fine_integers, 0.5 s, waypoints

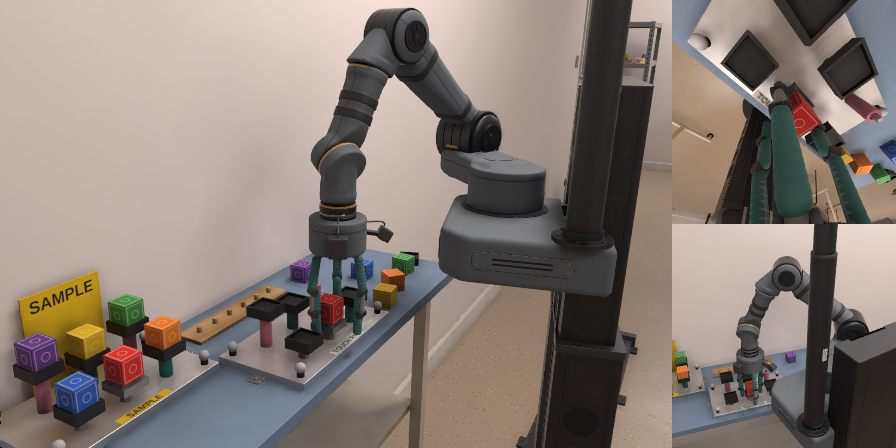R 332 158 50, 0 0 -100, 97 -23 0, 67. Base. Camera 46 1133 543, 27 -92 -29, -96 -28 0
33178,15756,4961,-24625,-19480,-68,6699,0,0,0

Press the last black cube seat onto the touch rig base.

33205,15444,10348,-24727,-19350,-119,6997,-9,-33,0
